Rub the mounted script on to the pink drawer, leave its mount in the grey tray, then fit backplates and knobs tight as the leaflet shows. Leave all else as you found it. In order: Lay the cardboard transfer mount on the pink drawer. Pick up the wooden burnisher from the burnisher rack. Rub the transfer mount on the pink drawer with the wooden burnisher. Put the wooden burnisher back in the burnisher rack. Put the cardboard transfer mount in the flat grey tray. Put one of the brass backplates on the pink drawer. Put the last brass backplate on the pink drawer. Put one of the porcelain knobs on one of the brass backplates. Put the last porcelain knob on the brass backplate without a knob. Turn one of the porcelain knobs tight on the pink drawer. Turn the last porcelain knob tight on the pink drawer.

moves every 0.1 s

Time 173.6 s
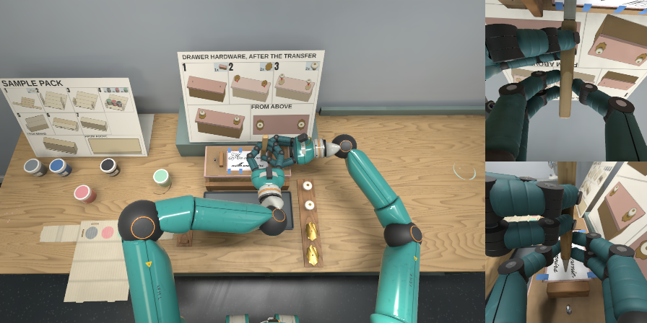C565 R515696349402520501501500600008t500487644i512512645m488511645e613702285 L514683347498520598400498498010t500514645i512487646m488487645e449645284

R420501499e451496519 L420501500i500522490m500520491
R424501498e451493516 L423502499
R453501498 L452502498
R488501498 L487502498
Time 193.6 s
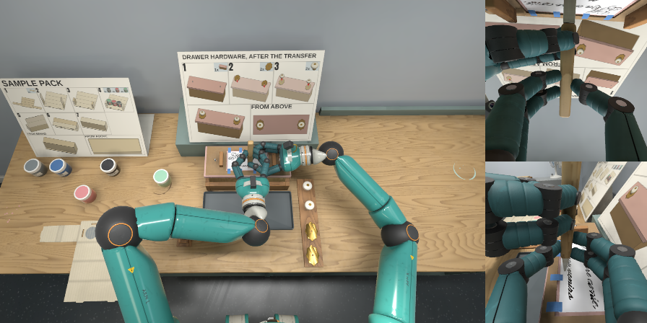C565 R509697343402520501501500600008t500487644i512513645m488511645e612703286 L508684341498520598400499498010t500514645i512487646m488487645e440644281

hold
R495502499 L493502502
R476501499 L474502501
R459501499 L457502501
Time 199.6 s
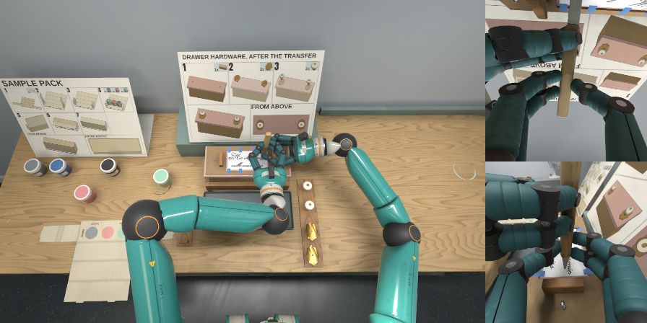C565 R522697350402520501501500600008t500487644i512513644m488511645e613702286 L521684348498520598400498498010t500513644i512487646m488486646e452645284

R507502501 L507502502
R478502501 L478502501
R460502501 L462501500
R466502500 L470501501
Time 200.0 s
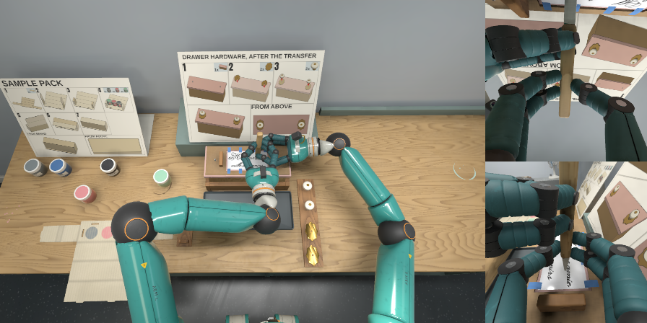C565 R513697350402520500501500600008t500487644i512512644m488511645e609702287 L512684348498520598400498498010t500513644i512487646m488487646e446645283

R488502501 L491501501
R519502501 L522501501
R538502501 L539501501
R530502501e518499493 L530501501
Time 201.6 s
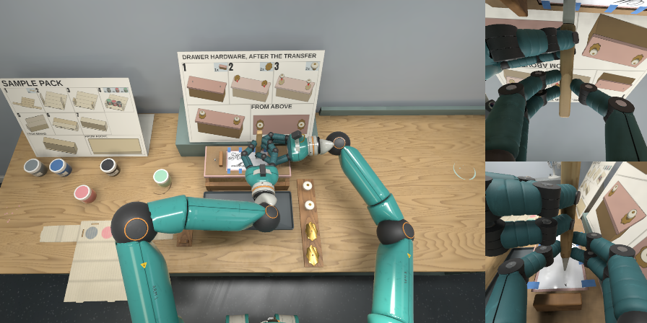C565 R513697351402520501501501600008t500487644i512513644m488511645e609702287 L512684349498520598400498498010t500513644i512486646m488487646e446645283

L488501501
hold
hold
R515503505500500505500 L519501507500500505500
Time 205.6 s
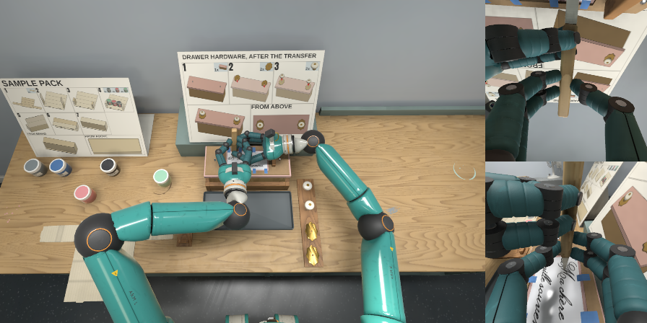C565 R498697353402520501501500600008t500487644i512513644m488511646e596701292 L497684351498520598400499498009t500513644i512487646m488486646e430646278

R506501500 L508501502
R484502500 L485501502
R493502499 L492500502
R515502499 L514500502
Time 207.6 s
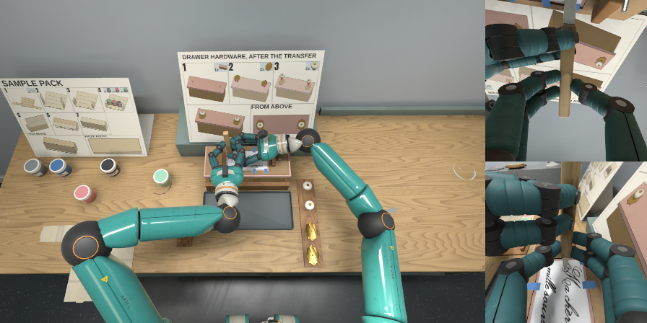C565 R493697352404529500500500600008t500487644i512513644m488511646e594696293 L491684350500520598400507498010t500513644i512486646m488486646e423648275

R497501504 L498501505
R498501484e517502497 L499501485
R499501493e506499499 L500501495
R498501512 L499502514
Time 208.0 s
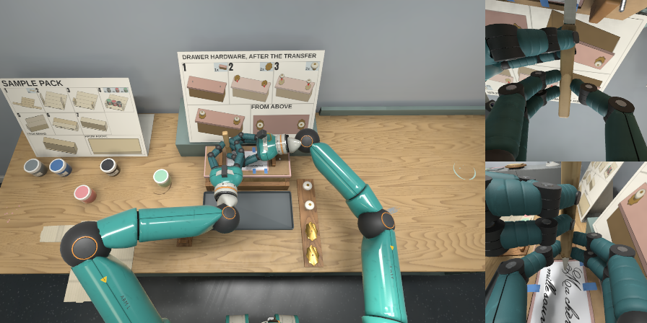C565 R492697352404529501501500600008t500487644i512513644m488511646e593696293 L490684350500520598400507498010t500513644i512486646m488486646e422648274

R497502503 L498502504
R497502485 L499501485
R497502494 L500501495
R497502512m500481491 L499501515
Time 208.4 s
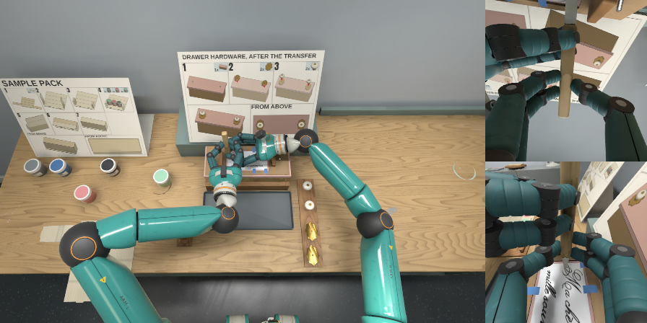C565 R492697352404529500500500600008t500487644i512513644m488511646e593696293 L489684350500520598400507498010t500513644i512487646m488486646e421648274

R497502504 L499501505e502498500
R498502484 L501501485e499495496
R499502493 L502501495e500498499
R498502512 L499502514
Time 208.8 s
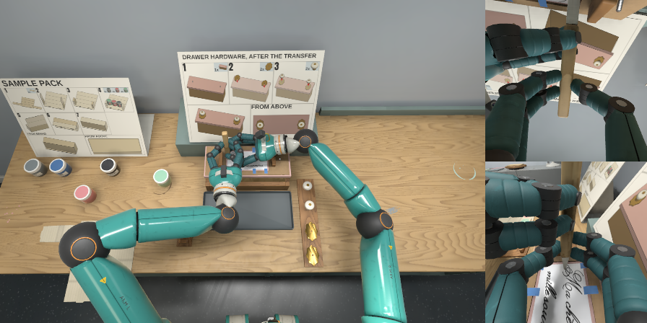C565 R491697352404529501501500600008t500487644i512513644m488511646e592696293 L489684350500520598400507498010t500513644i512487646m488486646e422648274

R497502504 L498502505
R498501485 L499502485
R499501494 L500502494
R498501515 L498502516
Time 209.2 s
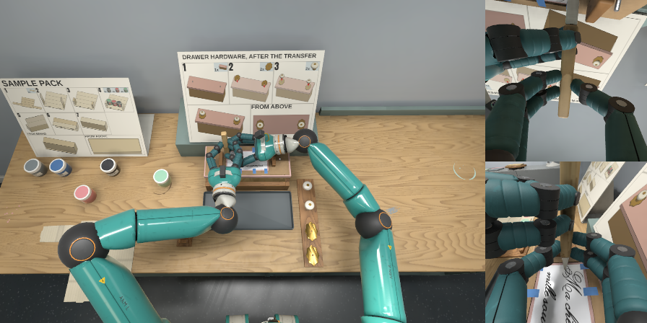C565 R491697351404529501501500600008t500487644i512512644m488511646e592696293 L489684349500520598400507498010t500513644i512487646m488486646e421648274

R498501519 L498502519
hold
Ri500478489m500484492
hold
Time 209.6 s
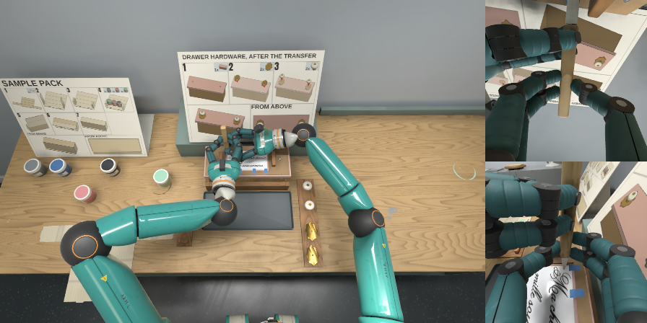C565 R491697355404529500500500600008t500486644i512512644m488510645e587695294 L489684354500520598400507498010t500513644i512487646m488486646e422649274

hold
hold
R504495501500500505500 L506495500500500505500
R508488500500500509500e511506498 L511487500500500509500
R509478496501500504500 L512478496500500504500
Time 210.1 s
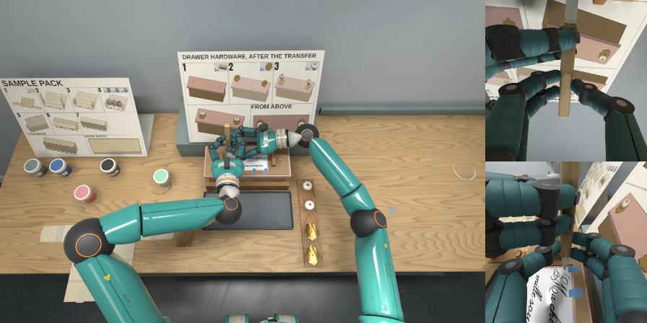C565 R493694356402522500500501600008t500486644i512512644m488511645e589697293 L492681354498521598400500498010t500513644i512487646m488486646e425646275

R507471491501500497500 L508473491500500496500
R506464488500500492500 L504467489500500491500
R505462487500500489500 L502464489500500489500
R504461488500500489500 L501464491500500489500
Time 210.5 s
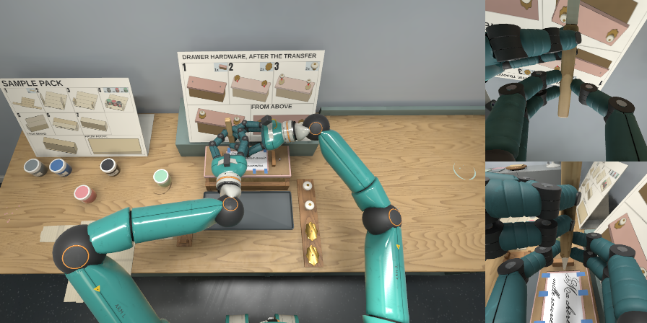C565 R496679351406534501501500600008t500487644i512512644m488511645e593685293 L493666349501520598401512498010t500513644i512487646m488486646e423642271

R503465490500500490500 L499467493500500490500e494489487
R502468492500500492500 L499471494500500492500
R502474494501500494500 L500476495500500494500
R501485497 L501487498m500522489
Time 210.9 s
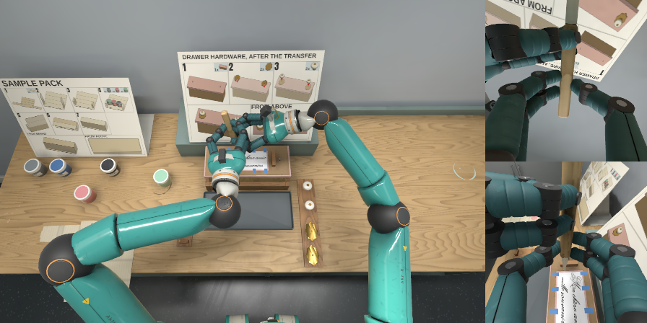C565 R497667348410543501501500600008t500487644i512513644m488511645e591672292 L493654346503520598403523498010t500513644i512487646m488486646e421638266

hold
hold
R499500499500499500500 L500501501
R499500499
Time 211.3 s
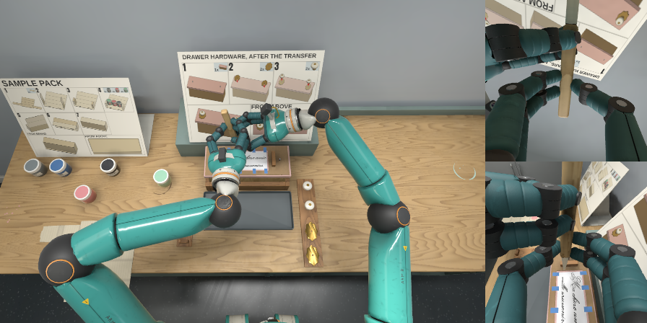C565 R497666348410544500501500600008t500487644i512513644m488511645e591671292 L493654346503521598403523498010t500513644i512487646m488486646e421637266

hold
Rt500517492i500483492m500487493
R501500500t500506498i500494498m500495498 L499501501
R503499500t500499500i500501500m500501500 L497502501
R507497500t500498500i500502500m500502500 L495503501
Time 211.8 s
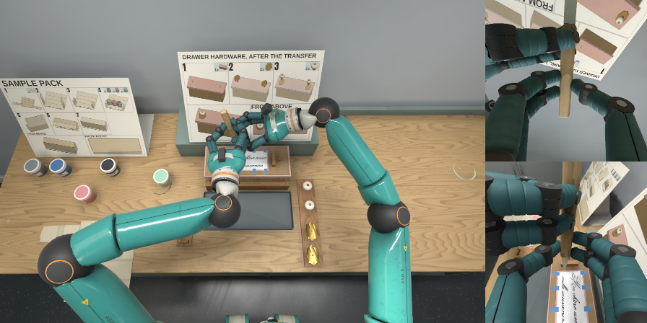C565 R498666348410544500500500600011t500486645i512514645m488512646e591671292 L493654346503520598403523498010t500513644i512487646m488487645e420638265

R511495501501500500500t500497500i500502500m500503500e506494499 L492505499500499499500
R517495501504498497500t500496500i500503500m500504500 L488509490499499497500
R520496500507496494500t500490501i500509501m500512501 L485512479497498494500
R519498499510494492500 L481514471493495483500e477511490
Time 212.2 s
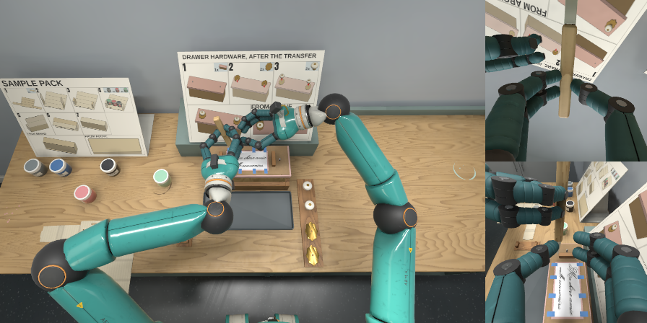C565 R504664348412547500497495600020t500480645i512518645m488517646e593668291 L488658342502522597404527496010t500513644i512487646m488487646e415641263

R515504498512493490500t500493500i500507501 L480517468488492472500e475518492
R512506499513492489500t500496500m500504500 L480516470486489468500e478515489
R511508500513491489500 L482515472485487468500
R510507499512490489500 L484514474484485468500e486509489
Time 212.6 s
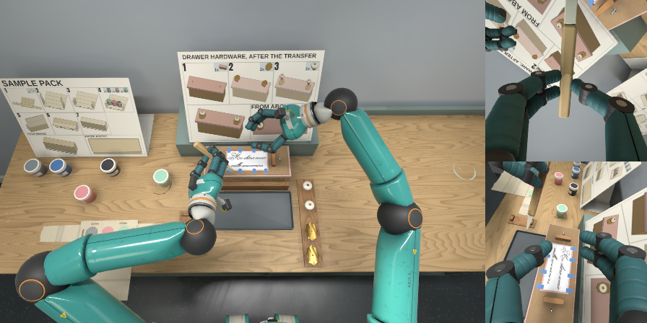C565 R511667347420560500483478596035t500473645i512525646m488525647e593664290 L479665329502540592427563474010t500513644i512487646m488487646e406646258

R510507499512490489500m500501500 L485515476484483469500e488510492
R509507500512490489500i500501500 L485516478485481470500e490507491
R508508499511490489500 L486516480485480471500
R507507499510489489500 L487516482485479473500
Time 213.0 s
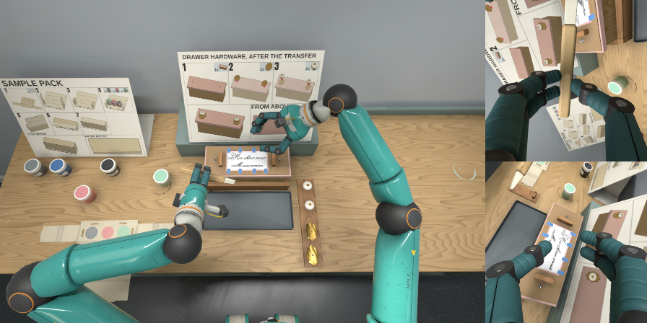C565 R515670347431573501465466587036t500473645i512526646m488526647e591661289 L473672318501560580471577443010t500513644i512487646m488487645e401650254

R507508500510488489500 L487517483485477474500
R506508500509488489500 L486518484486475475500
R506508499509488489500 L486519485486474477500
R506508499509487489500 L487520486485473478500
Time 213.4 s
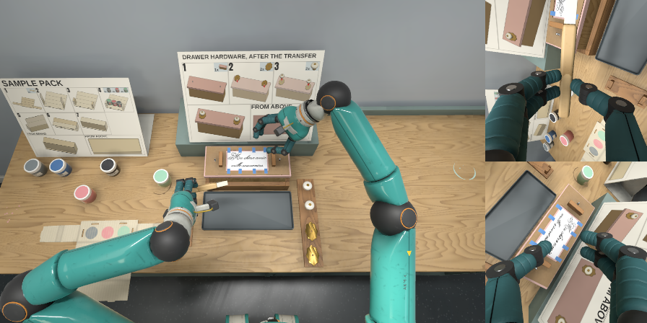C565 R518674347444583500444462574036t500473645i512526646m488526647e586658289 L467680311500576565523563426010t500513644i512487646m488487645e397652250

R506508499508487489500 L487521487485472479500
R506508499507487489500 L486523488486471481500e494504492
R507509499507487489500 L485525488486470483500e494505492
R506509499506486489500 L487526488486469485500e495506495
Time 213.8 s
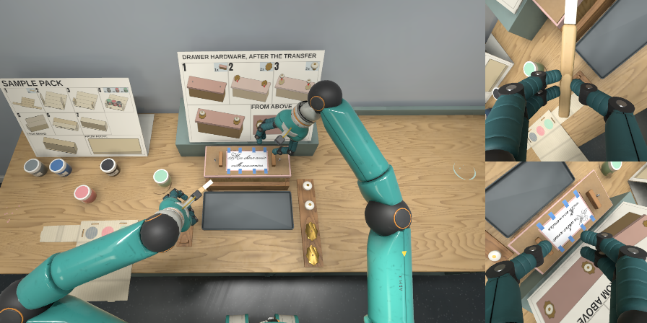C565 R521677346459591500425466556036t500473645i512526646m488526647e582656289 L461690305500588547569534436010t500513644i512487646m488487645e395655247

R506509499506486489500 L488527488485468486500e496506497
R506510499505486489500 L488529489485467488500e497505498
R506511499504485489500 L488532490486467490500
R506511499504485489500 L490537491487468493500
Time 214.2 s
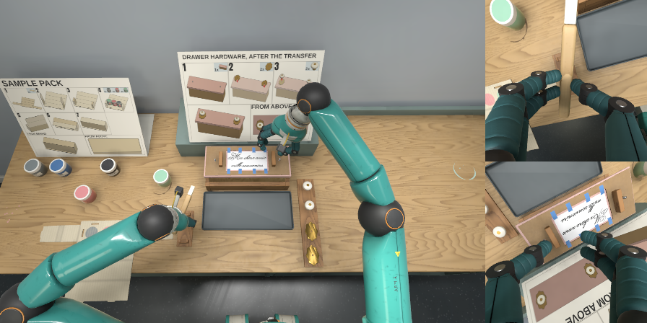C565 R524682346474597500410476535036t500473645i512526646m488526647e577655289 L456703300499597526596508473010t500513644i512487646m488487645e393658246

R505511499504485489500 L491541493488471495500
R505513499503485488500 L495539496493482497500
R505514500502485489500 L498534498
R502515500501486490500 L499528498
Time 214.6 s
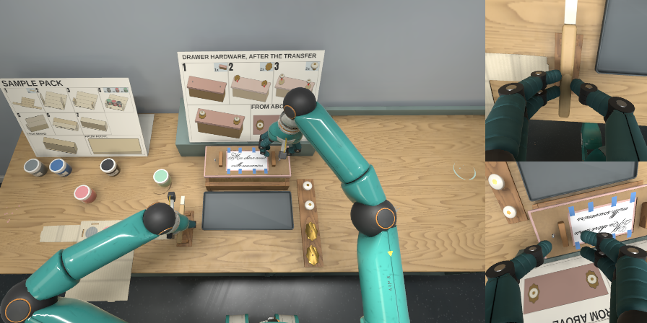C565 R526687345489599500402489516036t500473645i512526646m488526647e574656289 L453718298498599514600502500010t500513644i512487646m488487645e392661247

R500516500501487490500 L500521499500500500500
R499510500500492494500 L500511500
hold
R501500500500500500500
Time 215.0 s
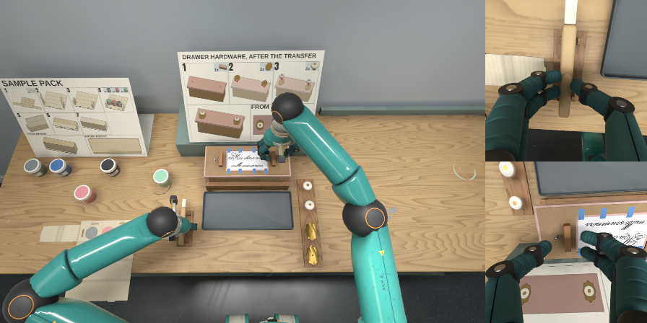C565 R527692345500600500400500500036t500473645i512526646m488526647e570658289 L453726297498599514600502501010t500513644i512487646m488487645e392663248

hold
L500500500
hold
L501502500497500499500
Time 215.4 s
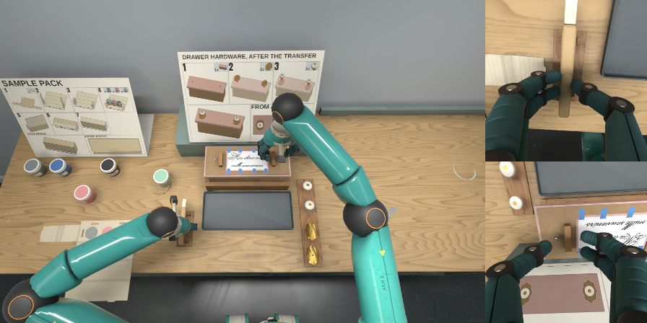C565 R527692345500600500400500500036t500473645i512526646m488526647e570658289 L453726297498599514600502500010t500513644i512487646m488487645e392663248

L502504500494500498500
L502507500
L501508500498500500500
L500508500
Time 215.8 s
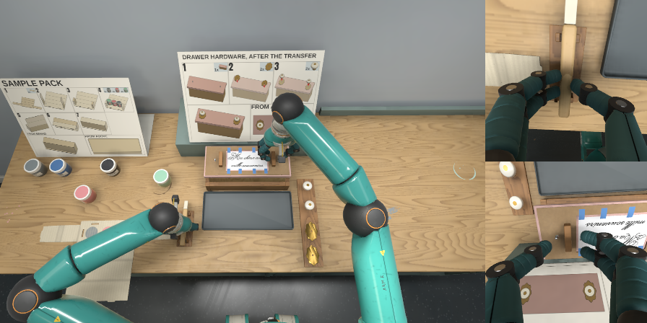C565 R527692345500600500400500500036t500473645i512526646m488526647e570658289 L454729297499600508600501500010t500513644i512487646m488487645e393664250

L500508500
L500506500
L500504501t500482492i500517493m500517493
Lt500494498i500506498m500506498
L499501501t500501500i500499500m500499500
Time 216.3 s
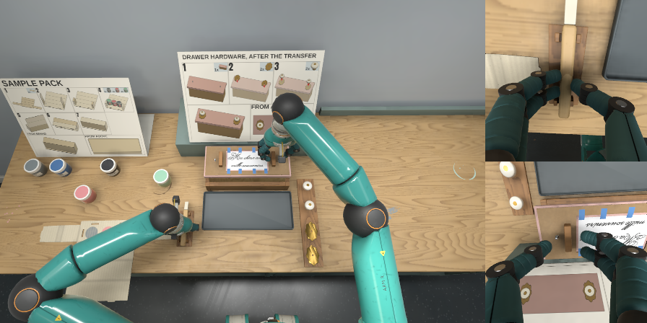C565 R527692345500600500400500500036t500473645i512526646m488526647e570657289 L454730297499600508600501500010t500514644i512486646m488486646e393664250

L499499501t500502500i500498500m500498500
L500495501t500503500i500497500m500497500
L500484500t500503500i500496500m500496500
L501474501t500504500i500496500m500496500e502491498
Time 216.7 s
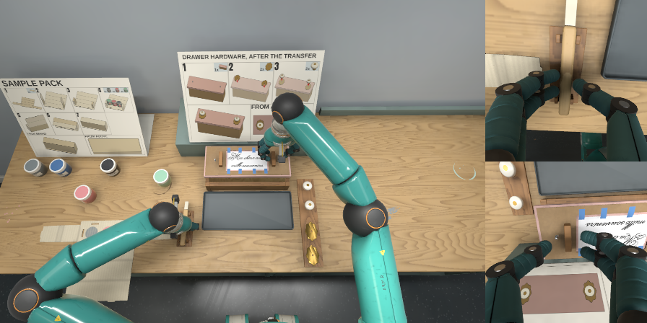C565 R527692345500600500400500500036t500473645i512526646m488526647e570658289 L453729298499600508600501500016t500517645i512484646m488484646e393664250

L503464505t500509500i500491500m500492500e504488501
L506457510e507487506
L510455517501501500500m500494500
L514457524t500503501m500497501
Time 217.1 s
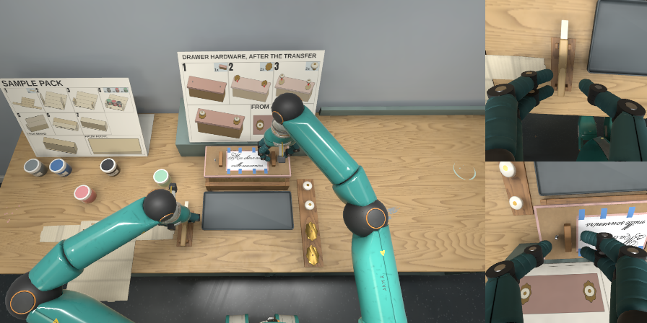C565 R527692345500600500400500500036t500473645i512526646m488526647e570658289 L456710302500600509600500500033t500526645i512475646m488476646e396658252

L517461530501500500500
L520467534502500500500
L523472538
L525475541502500500500e535486530
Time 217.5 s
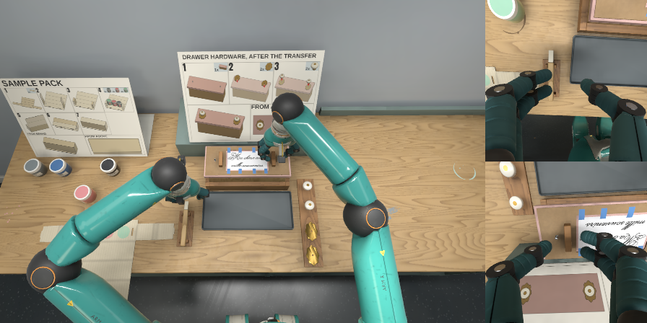C565 R527692345500600500400500500036t500473645i512526646m488526647e570657289 L465695316500599510600500500036t500527646i512474646m488474647e407653265

L526479542503500500500e537486527
L525482543
L524487541502500501500
L523491538
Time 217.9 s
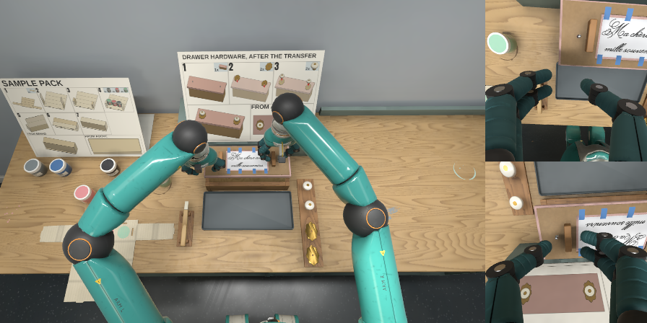C565 R527692345500600500400500500036t500473645i512526646m488526647e570657289 L476687335500599512600500500036t500527646i512474646m488474647e425649276

L521499532502500500500
L518508527
L513514520
L508515513
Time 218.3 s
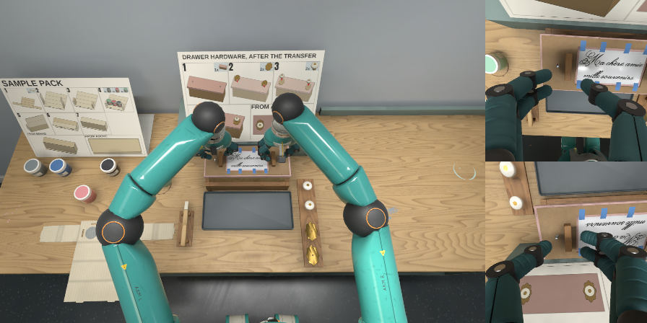C565 R527692345500600500400500500036t500473645i512526646m488526647e570657289 L484689346500599513600501500036t500527646i512474646m488474647e437650283

L504510506
hold
hold
hold
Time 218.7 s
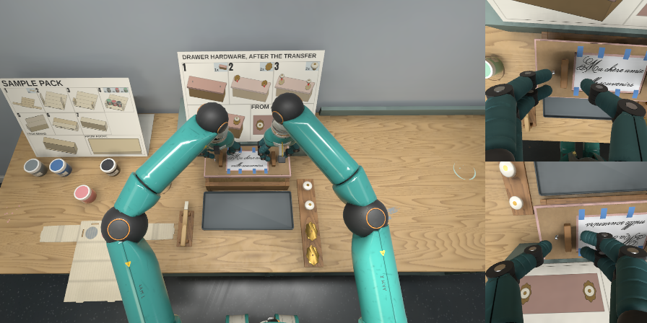C565 R527692345500600500400500500036t500473645i512526646m488526647e570657289 L485691348500599514600500500036t500527646i512474646m488474647e438652284

R498506500 L498505501
R497512500 L497510501
R498515500 L497514500
R499515500 L497515500
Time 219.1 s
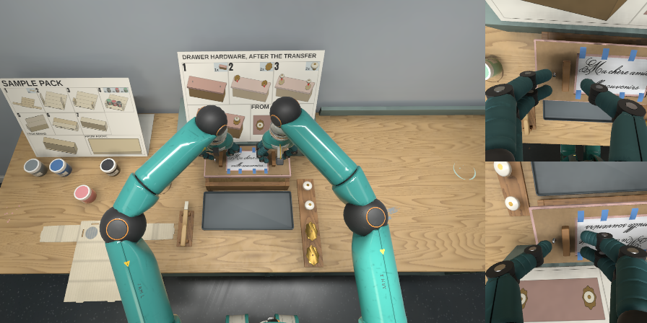C565 R526695345500600500400500500036t500473645i512526646m488526647e572660290 L484694348500599514600500500036t500527646i512474646m488474647e436653284

R499515501e506504501 L498515500
R499515501 L500514501
R499512500 L501513501
R500511500t500503500i500497500m500496500 L501511501t500495500i500504500m500504500
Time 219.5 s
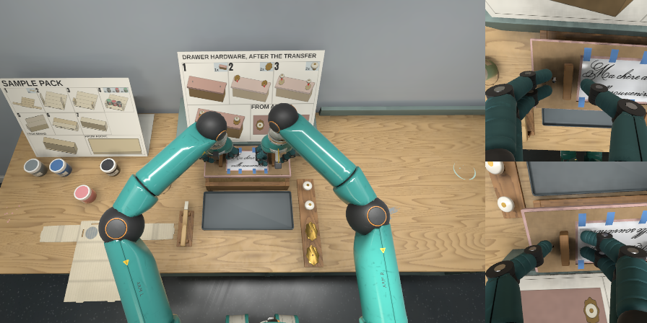C565 R526702346500600500400500501036t500473645i512526646m488526647e574662291 L484701348500599514600500500036t500527646i512474646m488474647e435656285

R500507500t500511500i500489500m500488500 L500508500t500487500i500512500m500512500
R500504500t500511500m500488500 L499505500t500487500m500512500
Rt500511500i500489500m500488500 Lt500489500i500512500
Rt500502499i500498499m500497499 Lt500497498i500501499m500503499
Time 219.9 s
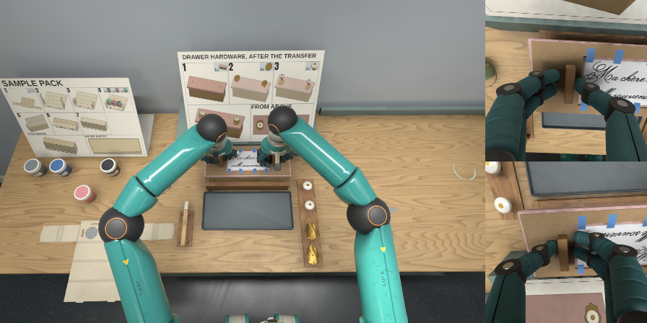C565 R526704345500600500400500501016t500483646i512516646m488515647e575663291 L484703348500599514600501500017t500517647i512485647m488481648e434657285

Rt500510495i500494497m500494496 Lt500496497m500504498
Rt500519490i500488494m500488493 Lt500496496i500498498m500505497
Rt500525486i500483492m500483491 Lt500497498i500498500m500504498
R499500500i500486494 L501502500
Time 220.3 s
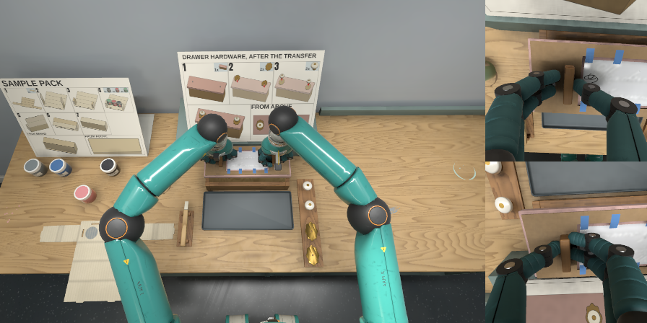C565 R526704346500600500400500501006t500487643i512510644m488510644e575663291 L484703348499599514600501500018t500517645i512484646m488479646e435657285

Rt500523488i500485494m500483493
Lt500500499i500498500m500503499
Lt500503501i500496501m500501500
Lt500506501i500495501m500499500
Lt500506501
Li500497500
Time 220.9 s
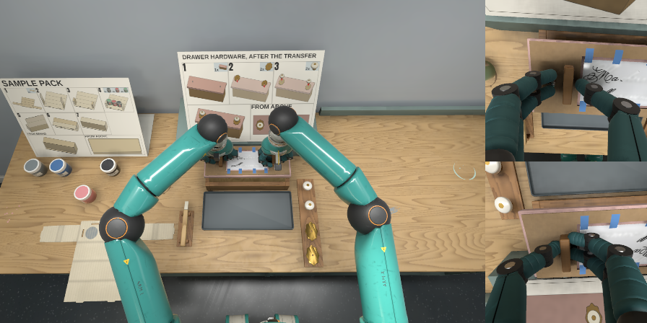C565 R526704346500600500400500500006t500487643i512510644m488510644e575663291 L484703348499599514600501500025t500521645i512480646m488478646e435657285

Lm500499501
L501501499i500499500
L501501497t500496500i500504500m500499501
Lt500488500i500511500
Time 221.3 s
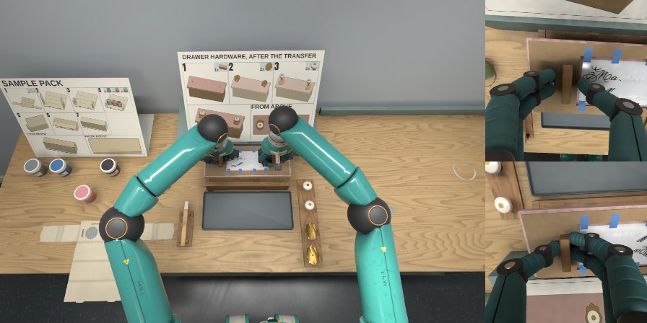C565 R526704345500600500400500500006t500487643i512510644m488510644e575663291 L484703348499599514600501500028t500523646i512479646m488477647e434657285

Lt500495498i500503499m500504499
L500501499t500498498
hold
hold
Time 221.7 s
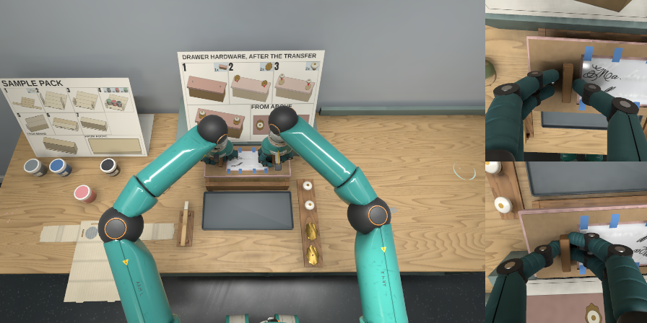C565 R526704345500600500400500500006t500487643i512510644m488510644e575663291 L484703348499599514600501500020t500517644i512483645m488478646e434657285

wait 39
Ri500485493m500483492
hold
hold
hold
hold
hold
hold
hold
hold
hold
hold
hold
hold
hold
hold
hold
hold
hold
hold
hold
hold
hold
hold
hold
hold
hold
hold
hold
hold
hold
hold
hold
hold
hold
Rt500522489i500484492m500482491
hold
hold
hold
hold
hold
hold
hold
hold
hold
hold
hold
hold
hold
hold
hold
hold
hold
hold
L503500501
L504500501t500502501i500499501m500503500
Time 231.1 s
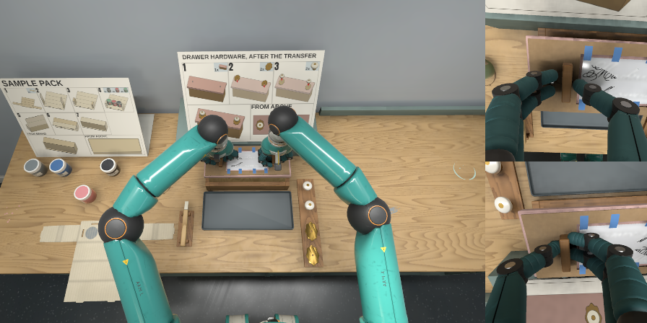C565 R526704345500600500400500500006t500487644i512510644m488510644e575663291 L484703348499599514600501499020t500517644i512482645m488479646e435657285

L503499501t500504502i500497501m500500501
Lt500500502i500502501m500502501
Lt500497501i500504500m500510500
L498500500t500495500m500505500
